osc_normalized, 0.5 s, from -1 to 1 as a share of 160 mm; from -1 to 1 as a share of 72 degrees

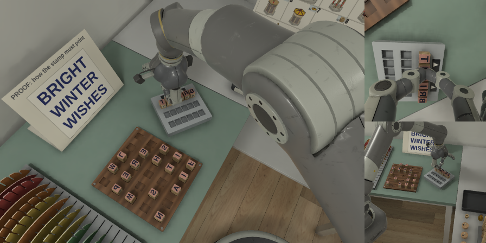R 732 29 65, 7 0 -100, 99 -8 7, 0, tips 0 -9 175, 30 117 163, 0 7 177, -30 117 163. Camera 310 263 749, 40 -28 -87, -51 -86 5

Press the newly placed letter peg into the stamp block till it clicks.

[-0.001, -0.001, -0.055, 0.000, 0.000, 0.000, 1.00, 0.000, 0.000, 0.000, 0.000, -0.074, 0.047, 0.000, 0.000, 0.000, 0.000, -0.076, 0.049]
